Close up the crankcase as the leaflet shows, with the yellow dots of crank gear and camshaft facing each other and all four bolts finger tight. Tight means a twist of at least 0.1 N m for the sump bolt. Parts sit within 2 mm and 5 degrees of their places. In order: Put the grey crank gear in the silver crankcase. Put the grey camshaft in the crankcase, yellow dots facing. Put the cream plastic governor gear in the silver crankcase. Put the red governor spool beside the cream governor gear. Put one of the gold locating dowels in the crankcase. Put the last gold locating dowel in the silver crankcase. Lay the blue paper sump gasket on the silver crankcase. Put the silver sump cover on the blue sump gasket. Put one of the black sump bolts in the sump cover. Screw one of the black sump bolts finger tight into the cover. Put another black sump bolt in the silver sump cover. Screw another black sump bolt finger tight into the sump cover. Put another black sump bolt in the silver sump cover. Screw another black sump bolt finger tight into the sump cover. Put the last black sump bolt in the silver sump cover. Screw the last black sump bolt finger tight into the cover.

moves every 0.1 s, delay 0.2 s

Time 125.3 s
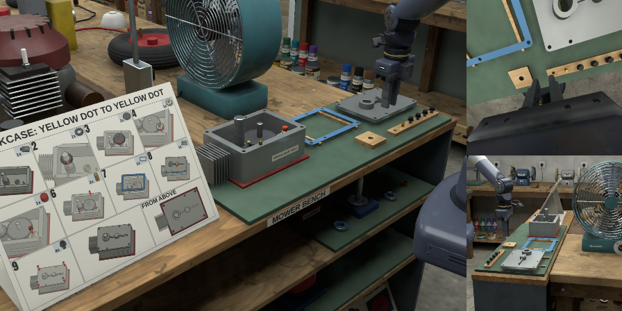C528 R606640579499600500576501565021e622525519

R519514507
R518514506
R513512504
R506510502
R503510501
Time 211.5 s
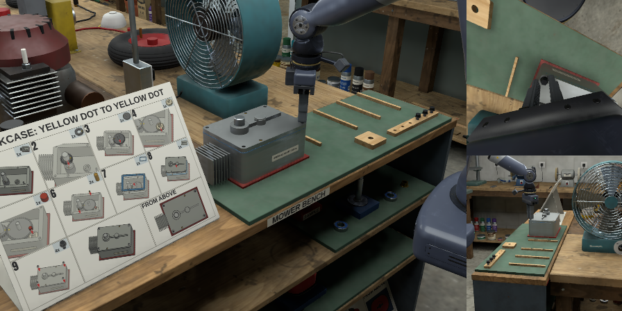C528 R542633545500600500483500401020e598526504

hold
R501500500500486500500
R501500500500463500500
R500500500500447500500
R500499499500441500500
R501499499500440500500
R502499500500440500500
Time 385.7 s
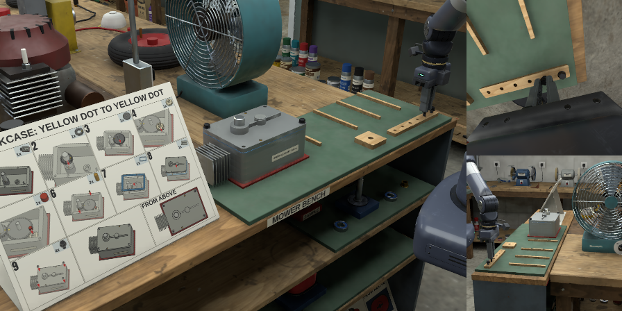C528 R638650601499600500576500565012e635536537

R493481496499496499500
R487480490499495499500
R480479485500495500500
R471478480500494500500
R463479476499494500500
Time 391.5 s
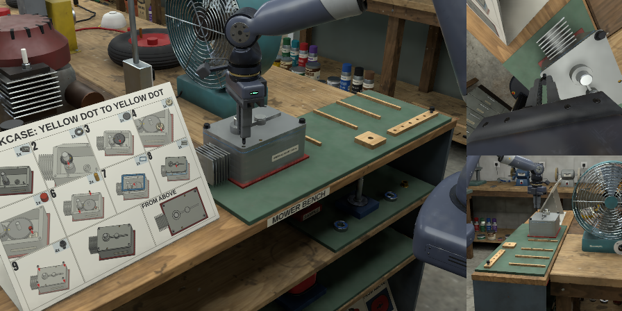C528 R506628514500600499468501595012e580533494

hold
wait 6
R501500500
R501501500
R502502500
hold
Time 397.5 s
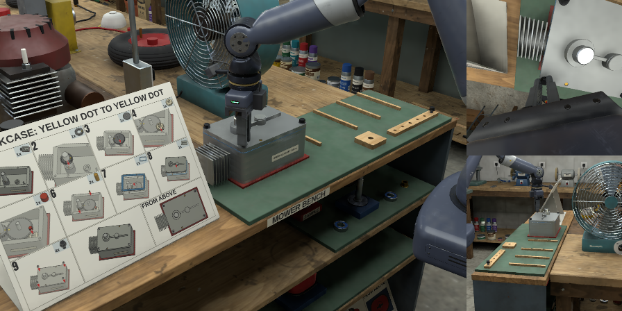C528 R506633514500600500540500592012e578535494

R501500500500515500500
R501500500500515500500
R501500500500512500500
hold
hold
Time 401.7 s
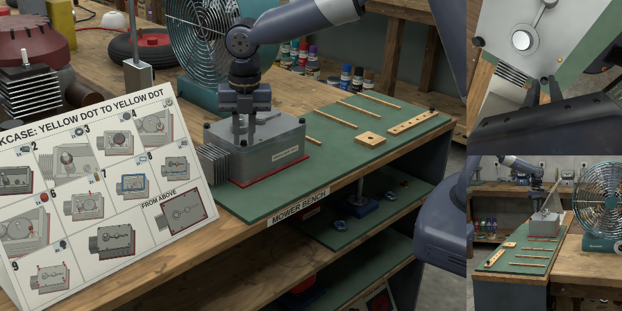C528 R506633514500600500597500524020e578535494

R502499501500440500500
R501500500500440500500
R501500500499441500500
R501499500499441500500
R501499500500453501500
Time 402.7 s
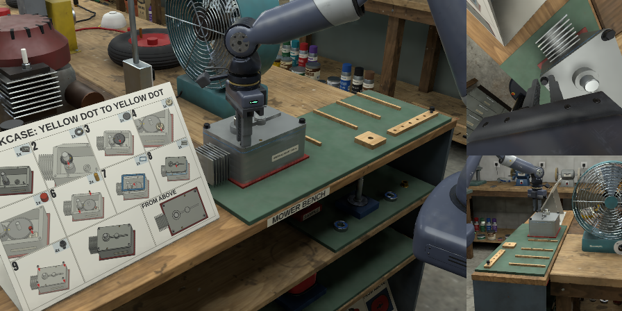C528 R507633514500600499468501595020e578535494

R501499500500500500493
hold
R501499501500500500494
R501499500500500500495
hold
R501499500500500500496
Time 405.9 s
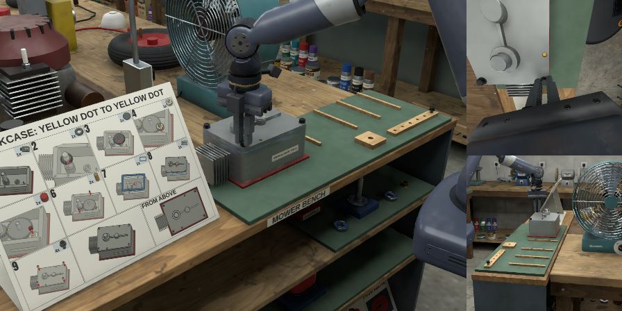C528 R506633514500600500574500433012e578535494

R501499500500530500500
R501499500500515500500
hold
hold
R501499500500500500514
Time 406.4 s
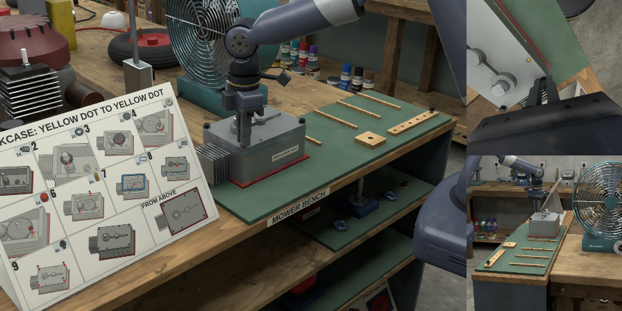C528 R506633514500600500532500405012e578535494

R501499500500500500508
hold
hold
hold
hold
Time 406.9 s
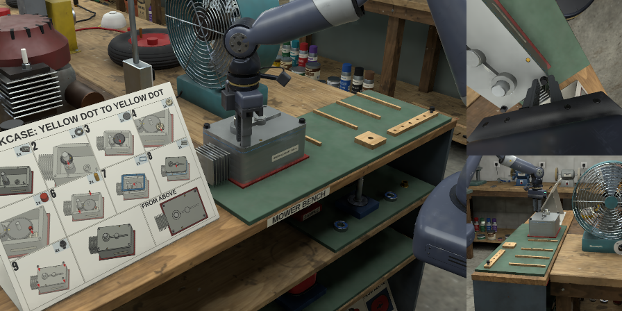C528 R506633514501600500532500405020e578535494

hold
R502499500500487500500
R502499501500463500500
R501499501500446501500
R501500500500441501500
R501500500500441500500
R501499500500440500500
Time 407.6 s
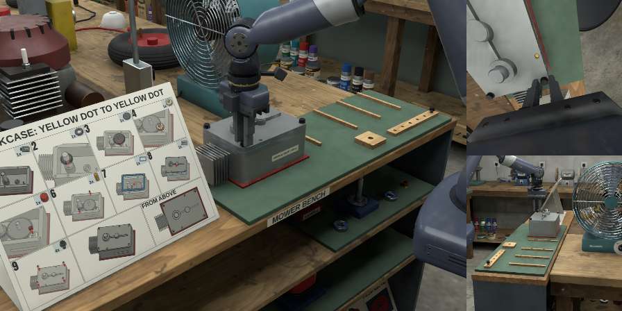C528 R506633514500600500579500439020e578535494

R501499500500440500500
R502499500500440500500
R502499501500441500500
R501499501500440500500
R501499500500440500500
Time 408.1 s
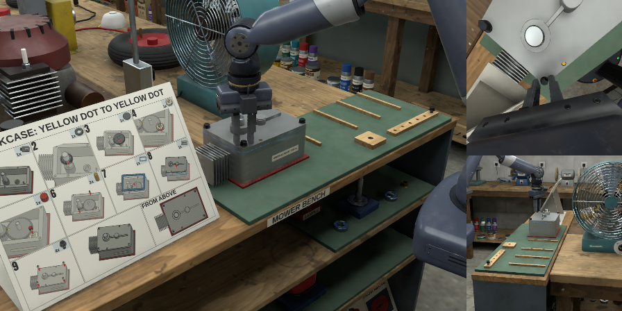C528 R506633514500600500590500544020e578535494

R501500500500440500500
R501499500500440500500
R501499500500440500500
R502499500500453500500
R502499500500478500500
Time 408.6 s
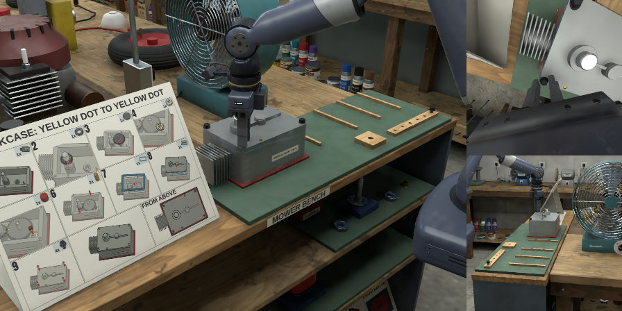C528 R506633514500600500499500600020e578535494

R501499500
hold
hold
hold
R501500500499500500493
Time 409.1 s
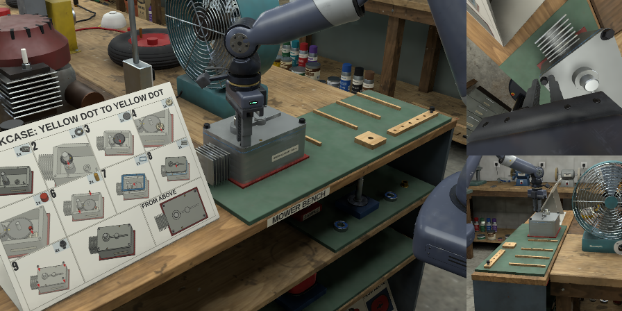C528 R506633514500600500469500595020e578535494

hold
R501499501
hold
R501499500501500500493
R501499500501500500495
R501499500500500501500
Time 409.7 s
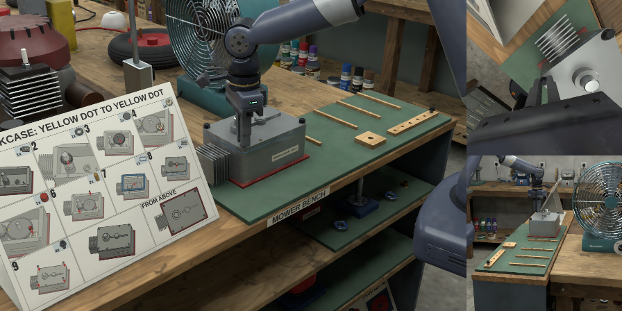C528 R506633514500600499469501595013e578535494

R501499500500500501496
hold
hold
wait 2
R501499500500509500500
R501499500500525500500
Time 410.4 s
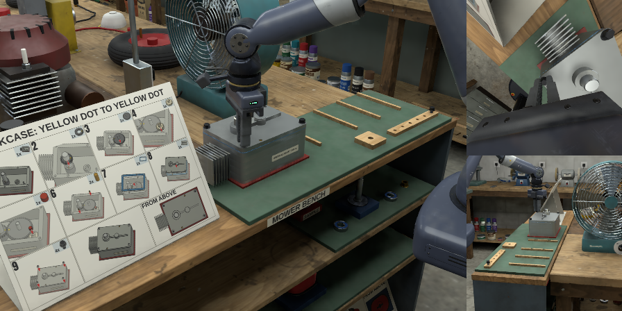C528 R506633514500600500468500595012e578535494

R501499501500536500500
R501499501500539500500
R501499501500539500500
R501499500500540500500
R502499500500539500500
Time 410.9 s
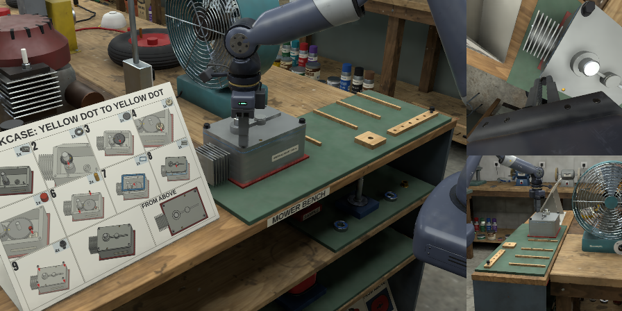C528 R506633514500600500522500598012e578535494

R502499500500540500500
R502499500500540500500
R502499500500539500500
R501499500500539500500
R501499500500539500500
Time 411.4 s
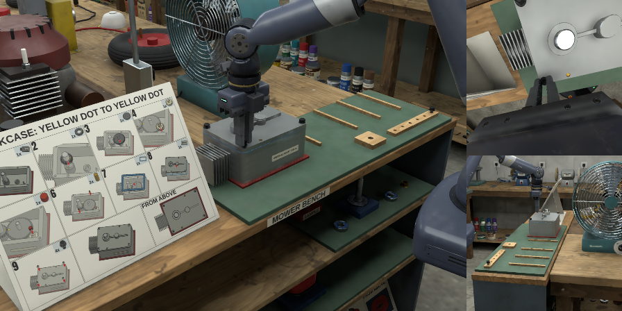C528 R506633514500600500583500556012e578535494

R502499500500540500500
R502499500500540500500
R502499500500539500500
R501499500500539500500
R501499500500540500500
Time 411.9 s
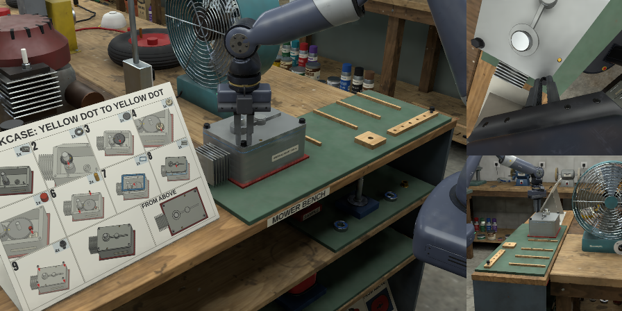C528 R506633514500600500599500485012e578535494

R501499500500540500500
R501499500500540500500
R501499500500539500500
R501499500500539500500
R501499500500531500500
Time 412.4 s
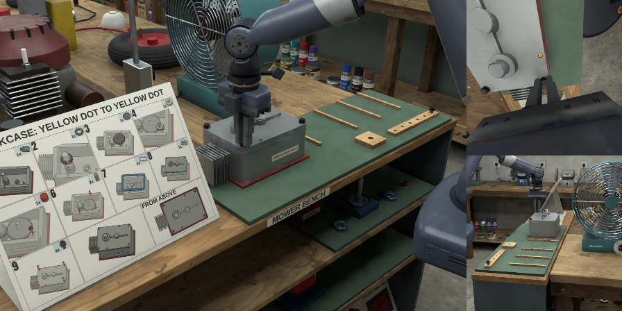C528 R506633514500600500563500422012e578535494

R501499500500515500500
hold
hold
R501499500500500500514
R501499500500500500508
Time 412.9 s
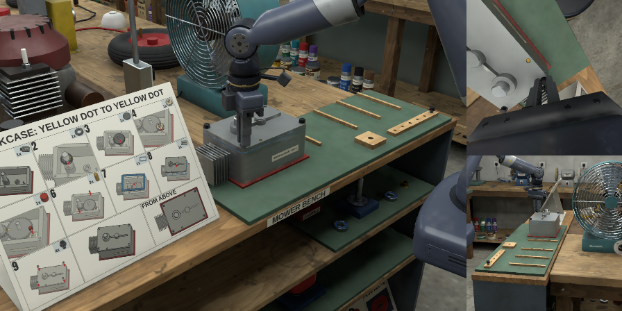C528 R506633514501600500532500405012e578535494

hold
hold
hold
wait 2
R501499500500487500500
R501499500500463500500
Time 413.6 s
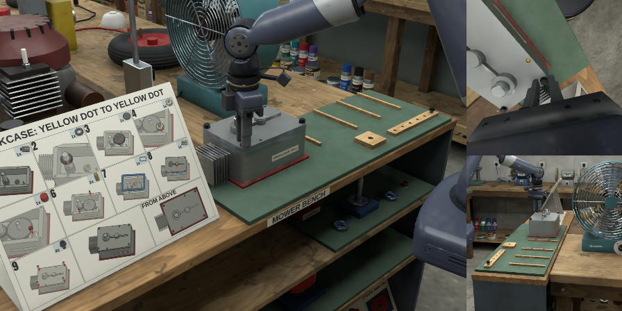C528 R506633514501600500532500405020e578535494

R502500501500446501500
R502500501500441501500
R501499500500441500500
R501499500500441500500
R501499500500440500500
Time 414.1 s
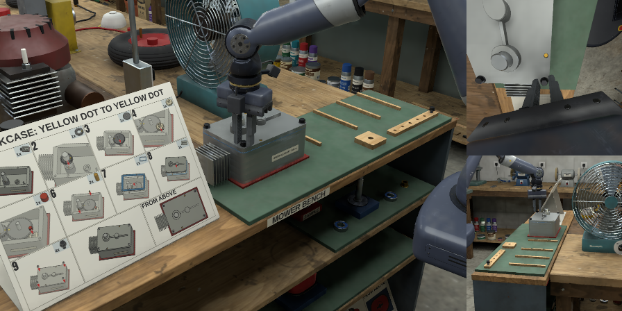C528 R506633514500600500595500468020e578535494

R501499500500440500500
R501499500500440500500
R502499500500440500500
R502499500500440500500
R501499500500440500500
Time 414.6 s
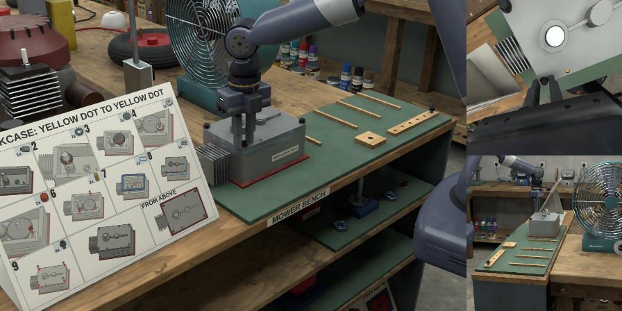C528 R506633514500600500570500571020e578535494

R501500500499440500500
R501500500500441500500
R501499501500454500500
R501499500500477500500
hold
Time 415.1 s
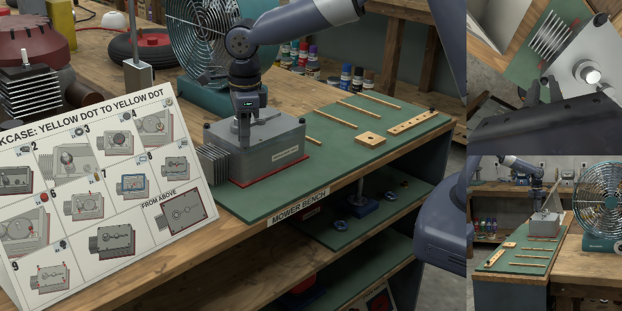C528 R506633514500600500473500596020e578535494

R501499500
hold
hold
R501499501500500500493
hold
hold
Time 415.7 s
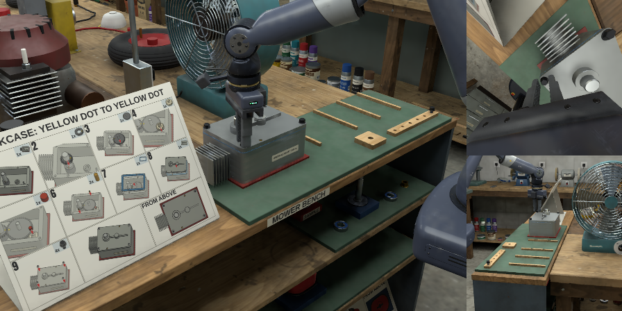C528 R506633514500600500468500595018e578535494

R501499500500500501495
hold
R501499500500500500496
hold
R501499500500500500504
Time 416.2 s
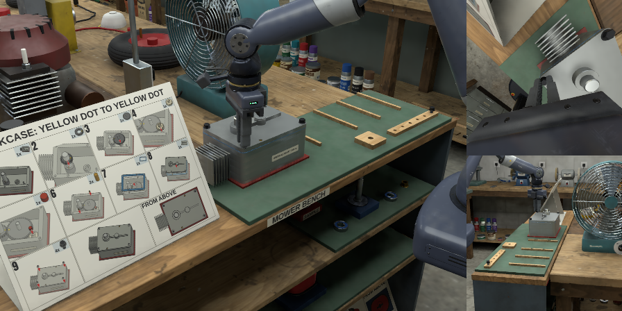C528 R506633514500600499468500595012e578535494

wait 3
R501499500500509500500
R501499500500525500500
R501499500500536500500
R501499500500539500500
R501499500500539500500
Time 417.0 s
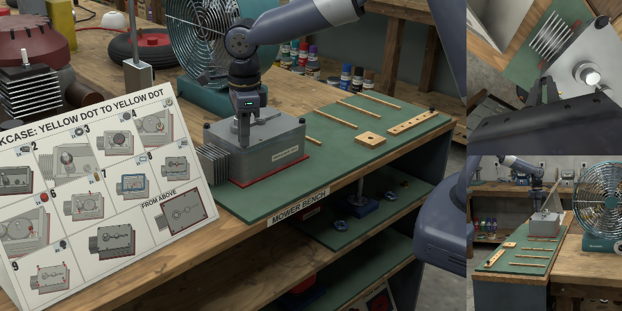C528 R506633514500600500500500600012e578535494

R501499500500540500500
R501499500500540500500
R501499500500540500500
R501499500500539500500
R501499500500539500500
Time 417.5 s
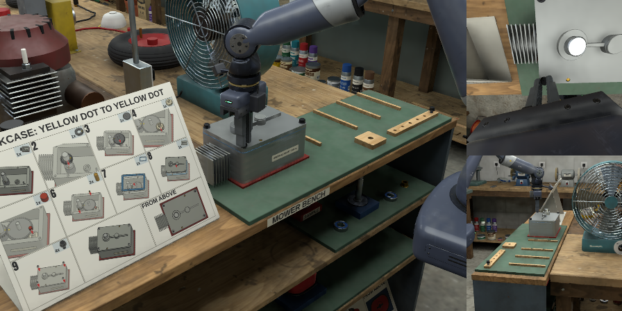C528 R506633514500600500568500573012e578535494

R501499500500539500500
R501499500500540500500
R501499500500540500500
R501499500500540500500
R501499500500540500500
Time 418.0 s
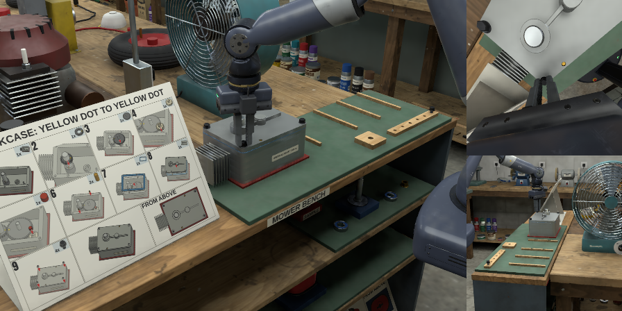C528 R506633514500600500600500508012e578535494

R501499500500539500500
R501499500500539500500
R501499500500540500500
R501499500500540500500
R501499500500539500500
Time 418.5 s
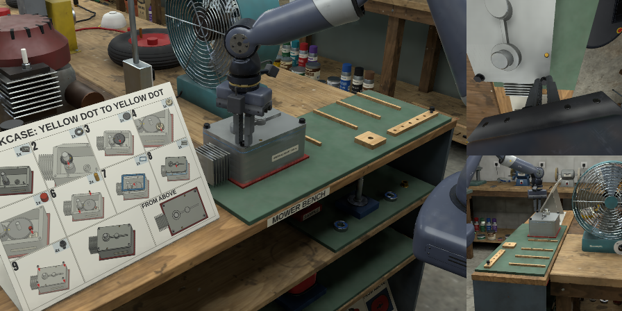C528 R506633514500600500578500438012e578535494

R501499500500539500500
R501499500500531500500
R501499500500515500500
hold
hold
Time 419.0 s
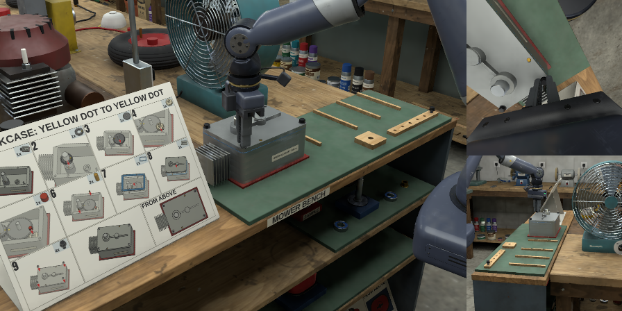C528 R506633514500600500532500405012e578535494

R501499500500500500514
R501499500500500500508
hold
hold
hold
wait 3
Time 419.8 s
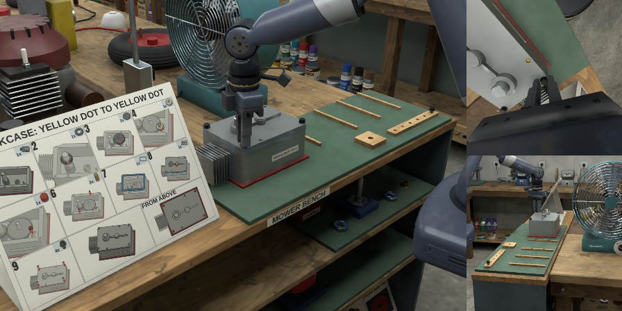C528 R506633514500600500532500405020e578535494

R502500500500487500500
R501499500500463500500
R501499501500446501500
R501499501500441501500
R502499500500441500500
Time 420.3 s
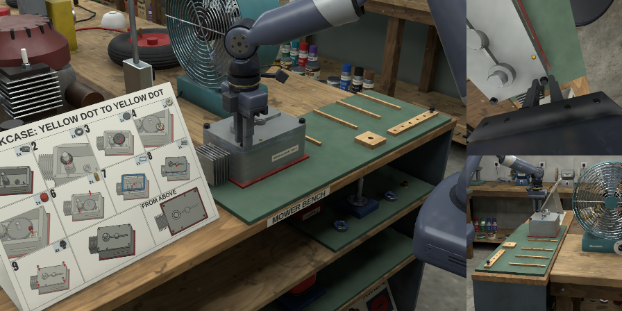C528 R506633514500600500572500430020e578535494

R501499500500441500500
R501500500500440500500
R501500500500440500500
R502499500500441500500
R502499500500441500500
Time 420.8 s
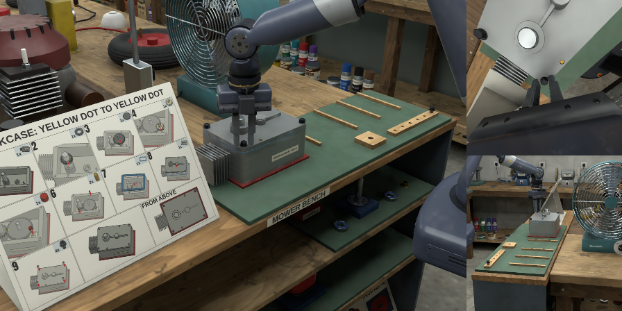C528 R506634514500600500594500535020e578535494

R501499501500440500500
R501499500500441500500
R501499500499440500500
R501499500499440500500
R501500501500454501500
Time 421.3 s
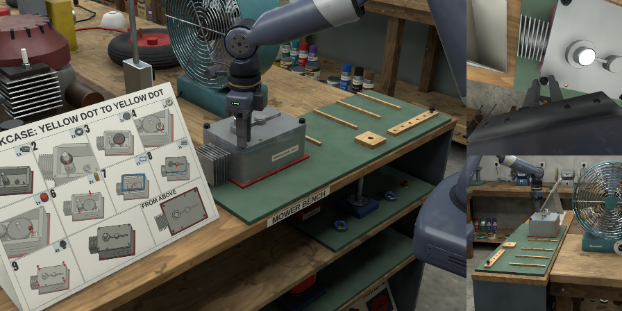C528 R506633514500600500510500600020e578535494

R501499500500478501500
hold
hold
hold
hold
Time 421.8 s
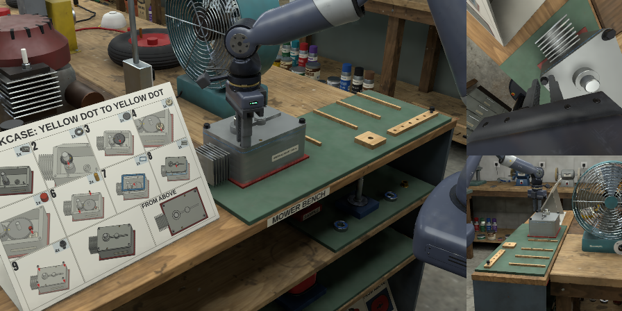C528 R506633514500600499468501595020e578535494

R501499501500500500493
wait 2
R501500500501500500495
hold
R501500500500500500496
hold
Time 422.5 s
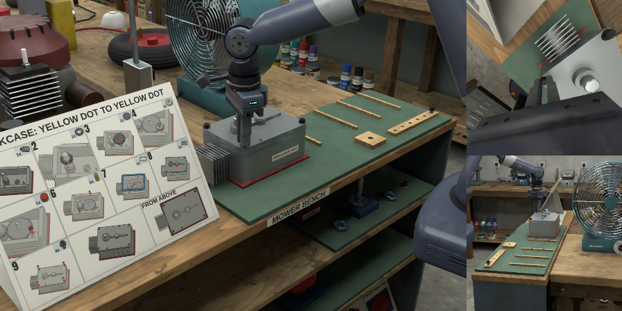C528 R506633514500600500468500595012e578535494

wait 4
R501499500500509500500
R501499500500525500500
R501499500500536500500
R501499500500539500500
R501499500500539500500
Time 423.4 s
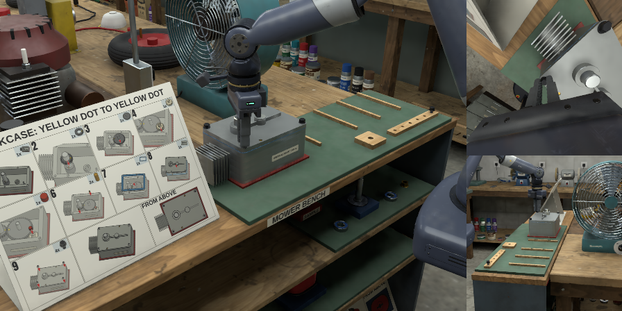C528 R506633514500600500492500600012e578535494

R501500500500540500500
R501500500500540500500
R501499500500540500500
R501499500500539500500
R501499500500539500500
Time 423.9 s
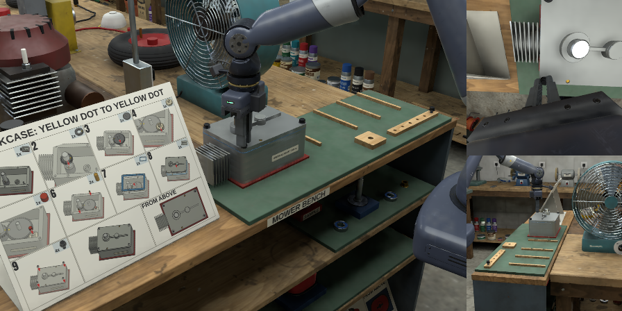C528 R506633514500600500562500578012e578535494

R501500500500540500500
R501500500500540500500
R501500500500540500500
R501499500500539500500
R501499500500539500500
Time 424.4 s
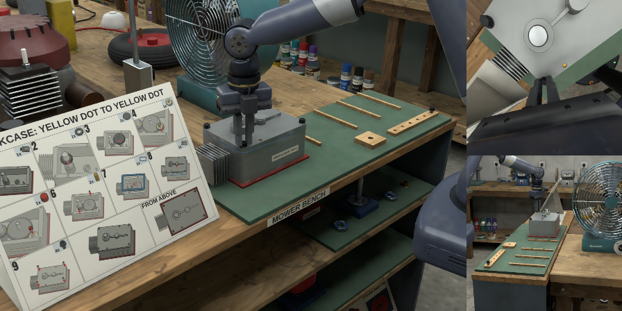C528 R506633514500600500599500515012e578535494

R501499500500539500500
R501499500500540500500
R501499500500540500500
R501499500500540500500
R501500500500539500500
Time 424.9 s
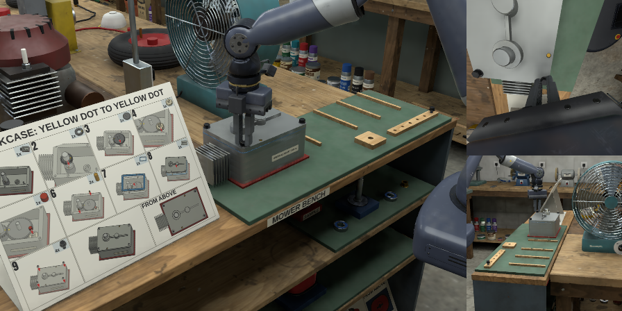C528 R506633514500600499583499444012e578535494

R501500500500539500500
R501499500500531500500
R501499501500515500500
hold
hold
